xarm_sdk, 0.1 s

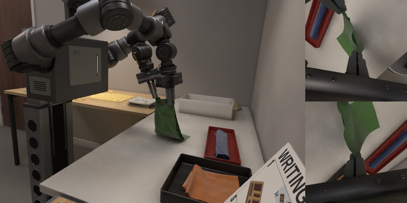R 534 48 976, 13 9 -99, 49 86 15, 3. L 434 112 982, 37 -3 -93, -86 -39 -33, 2. Base. Camera 774 -760 1161, -36 91 -22, 92 38 5
right.set_servo_cartesian([534.5, 48.1, 976.4, 171.4, 4.0, 149.7])
right.set_gripper_position(20)
left.set_servo_cartesian([434.2, 111.8, 981.8, -160.3, -9.6, -69.1])
left.set_gripper_position(17)
base.move(0.0, 0.0, 0.0)

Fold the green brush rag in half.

right.set_servo_cartesian([531.5, 47.8, 995.2, 170.5, 4.6, 144.2])
right.set_gripper_position(0)
left.set_servo_cartesian([437.6, 117.1, 1001.5, -158.6, -10.2, -73.4])
left.set_gripper_position(1)
base.move(0.2, 0.0, 0.0)
